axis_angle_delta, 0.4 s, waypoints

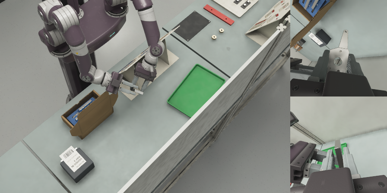R 500 -109 315, 78 53 -34, 35 -81 -47, 22. L 489 -79 276, 7 -62 -78, 78 52 -34, 41. Base. Camera 1023 -636 1578, -32 37 -87, 71 70 4

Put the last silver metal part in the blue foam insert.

right position: 0.0 0.0 0.0; gripper: 0.0
left position: 0.0 0.0 0.0; rotation: -0.44 -0.39 0.81 0.6; gripper: 3.0
base: 0.0 0.0 0.0
